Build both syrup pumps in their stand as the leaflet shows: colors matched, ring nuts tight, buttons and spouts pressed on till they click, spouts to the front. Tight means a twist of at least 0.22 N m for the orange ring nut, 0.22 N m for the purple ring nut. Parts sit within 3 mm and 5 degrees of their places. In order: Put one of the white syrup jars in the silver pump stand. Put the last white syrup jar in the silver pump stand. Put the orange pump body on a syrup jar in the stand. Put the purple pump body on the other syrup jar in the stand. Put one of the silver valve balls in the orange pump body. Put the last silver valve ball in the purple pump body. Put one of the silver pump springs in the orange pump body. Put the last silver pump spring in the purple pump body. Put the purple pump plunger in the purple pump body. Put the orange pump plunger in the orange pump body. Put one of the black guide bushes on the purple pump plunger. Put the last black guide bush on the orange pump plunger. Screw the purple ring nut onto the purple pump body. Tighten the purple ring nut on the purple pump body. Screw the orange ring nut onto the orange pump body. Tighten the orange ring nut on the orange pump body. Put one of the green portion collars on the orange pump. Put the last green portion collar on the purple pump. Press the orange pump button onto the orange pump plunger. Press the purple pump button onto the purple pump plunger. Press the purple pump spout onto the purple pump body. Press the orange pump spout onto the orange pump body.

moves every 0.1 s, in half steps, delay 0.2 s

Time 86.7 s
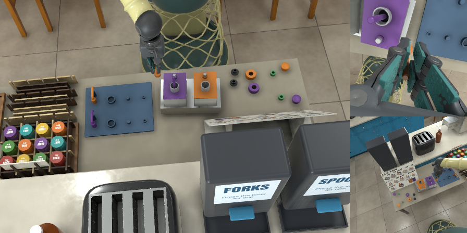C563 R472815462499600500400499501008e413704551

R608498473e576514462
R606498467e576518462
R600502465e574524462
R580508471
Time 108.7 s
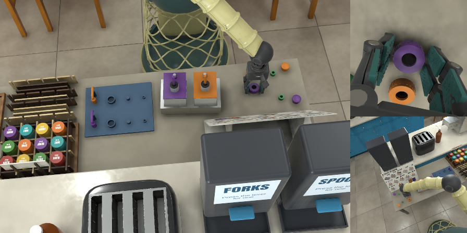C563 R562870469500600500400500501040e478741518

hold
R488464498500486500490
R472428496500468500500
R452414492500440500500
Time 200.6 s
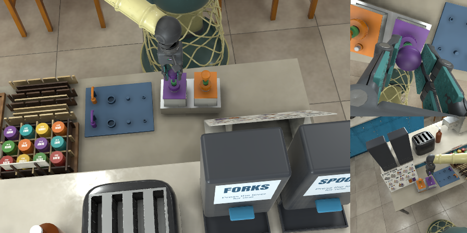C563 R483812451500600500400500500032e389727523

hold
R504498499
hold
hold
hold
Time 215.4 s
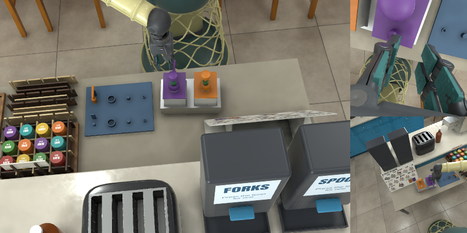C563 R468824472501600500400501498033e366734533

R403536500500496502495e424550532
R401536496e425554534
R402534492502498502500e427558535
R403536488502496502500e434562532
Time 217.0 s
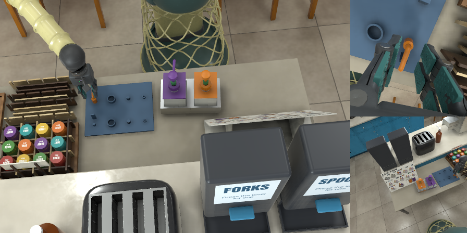C563 R398849457501600500401501489031e326774552

R502506502
R506534503500504502500
R505560505500510502500
R501564504500508500500e495522491
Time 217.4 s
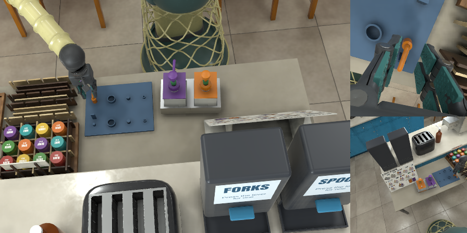C563 R398851457501600500401501490031e326774552

R501552504
R502542502
R502532500
R502518500
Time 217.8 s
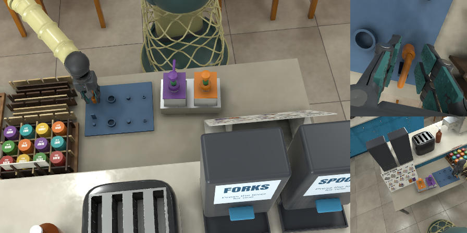C563 R398864458500600500400500494031e326777549

hold
hold
R502500500500500500477
hold
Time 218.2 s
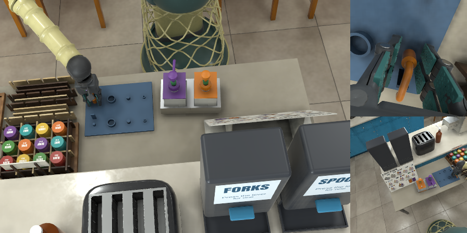C563 R398867458500600500400500494031e326777549

R500498500
hold
hold
hold
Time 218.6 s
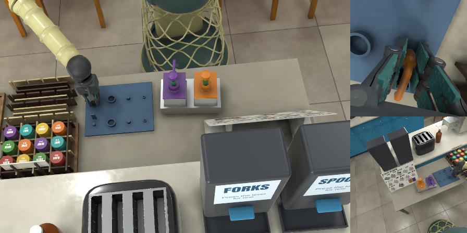C563 R398867458500600500400500494016e326777549

R502464500
R504430503e497488516
R529418511e507474507
R556424517500502500500e521454495
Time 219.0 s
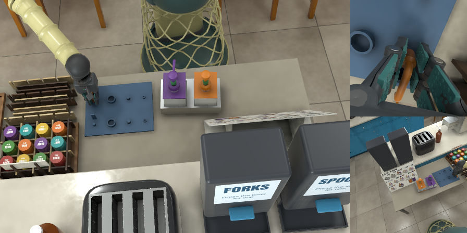C563 R398860458501600500400501494015e325776551

R581438524e535440482
R597450528e543438475
R600456531500502500500e547438471
R600458531e549440474
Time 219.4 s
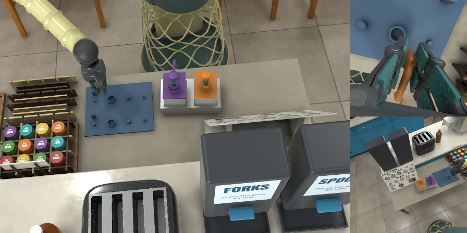C563 R414846463500600499400500495015e332764548

R601458529e555440473
R603458527e559442471
R606458521500502498500e564442470
R604458519e570442469
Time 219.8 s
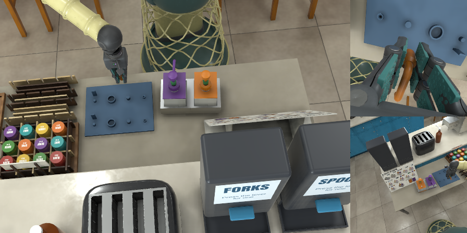C563 R436837469499600499400499496015e345750542

R604458519e570446471
R604458519501502496500e573448474
R605458517e575450476
R605460513500502498500e579456474
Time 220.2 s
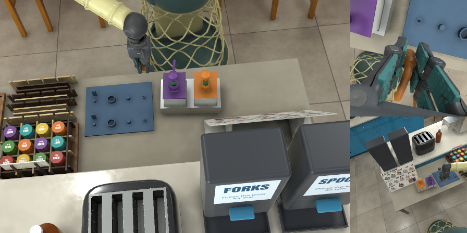C563 R459828473500600499400500498015e361737535

R608474508e588462468
R611490502e594468461
R610504494500502498500e596476457
R607516491e599486455
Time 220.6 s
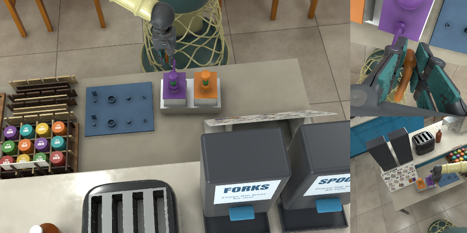C563 R482822475499600499400499499015e381727528

R604526483500502498500e597496453
R598536473e593504450
R579540475e578510456
R556536481e556512469
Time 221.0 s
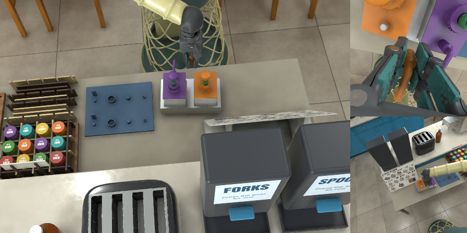C563 R505827471499600500400499500015e403726518

R528520488
R509506495
hold
hold
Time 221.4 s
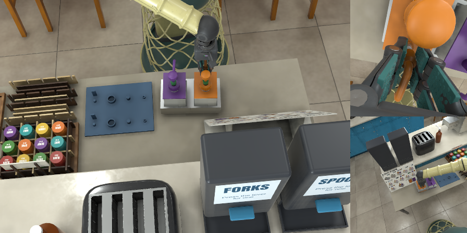C563 R512832468500600500400500500015e411727513

R500514500500498500500
R500526500500496500500
R500526500
R500518500
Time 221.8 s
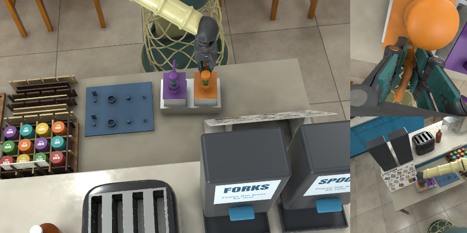C563 R512835468500600500400500499015e411728512

R500514500
R500516502
R500516500e497510491
R500514500
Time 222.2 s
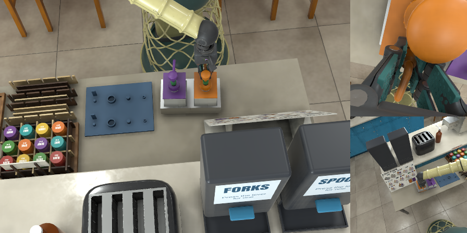C563 R512839468500600500400500498015e412729511

R500510502
hold
hold
R498502502
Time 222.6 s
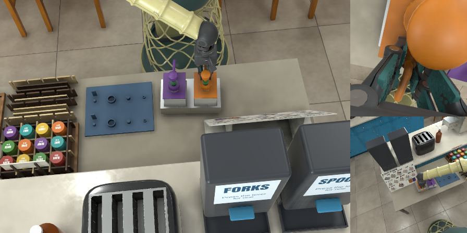C563 R512840468500600499400500498015e412730511

R500496502
R500494502
hold
R500496500
hold
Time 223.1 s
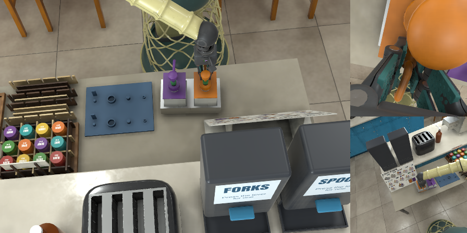C563 R512840468500600500400500498015e412730511

hold
R502500502
R504502503500500500519
hold
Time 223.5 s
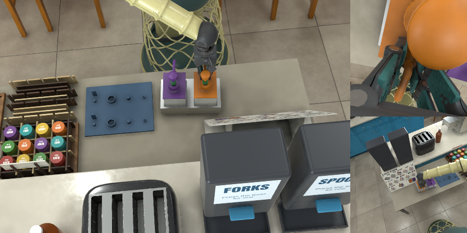C563 R512840468500600500400500498015e412730511

hold
hold
hold
hold
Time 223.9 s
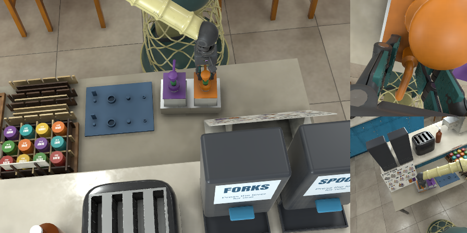C563 R512840468500600500400500498034e412730511

R500462500
R498422500e482480525
R496406501e477478529
R492410501e479478529
R482416497e473480530
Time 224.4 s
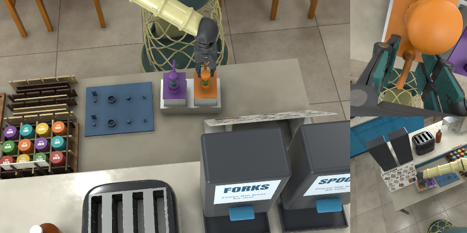C563 R512829468500600500400500498034e409726515

R468420495500502500540e465484529
R453430490500502500540e457490529
R447444489500502500540e453496525
R455458491500502502537e462498520
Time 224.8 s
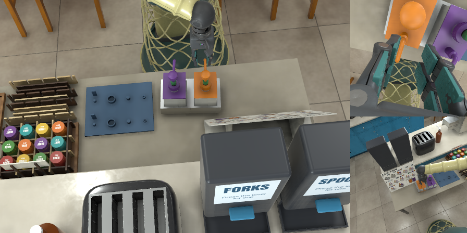C563 R507810468501600500400501499042e401723522

R467470493500502502500
R482486497
hold
hold
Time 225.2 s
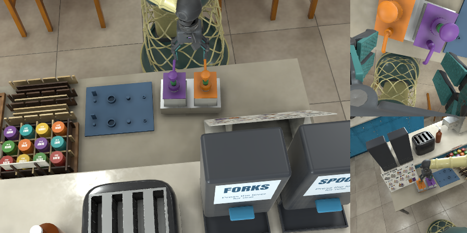C563 R498802466501600499400501500090e394722525

hold
hold
hold
hold
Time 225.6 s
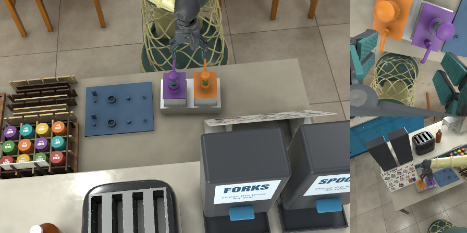C563 R497802466500600499400500500090e395722525

R502500500
hold
hold
hold
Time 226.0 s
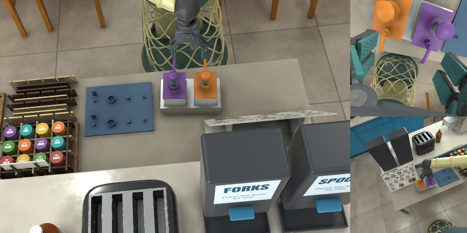C563 R497802466500600499400500500090e395722525

hold
hold
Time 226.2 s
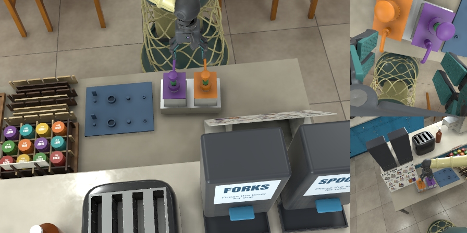C563 R497802466500600499400500500090e395722525

hold
hold
hold
hold
hold
R500498500
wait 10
R502500500
done
